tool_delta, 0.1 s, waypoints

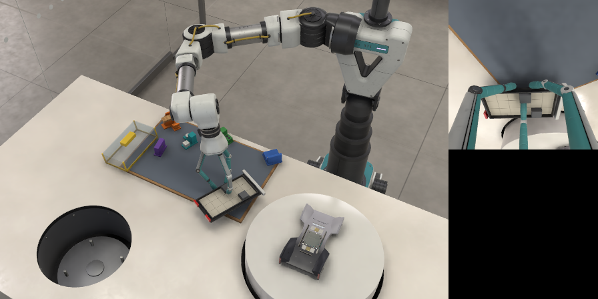R -46 1319 1021, 14 96 -24, 99 -14 3, 42, tips 0 -25 199, 22 9 198, -28 17 200. Base. Camera 1374, -2 75 67, 100 3 0

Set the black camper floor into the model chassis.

R494503474500500499486t500505499i492500499m512492497 B500499500
